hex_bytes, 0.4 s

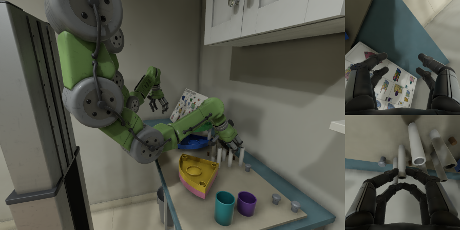R 275 370 696, 51 81 30, -50 0 86, 10, tips 19 -13 145, 18 12 145, -18 5 144, -18 -4 144. L -91 310 1130, 11 98 17, -84 0 55, 66, tips 18 41 147, 18 -41 147, -18 -41 147, -18 41 147. Base. Camera 478, 0 29 96, 100 0 0

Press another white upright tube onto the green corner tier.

7E88057E3800800800FFF80080080080080080080080080080080080080080080080080080079A800800800800800800800800800800800800800800800
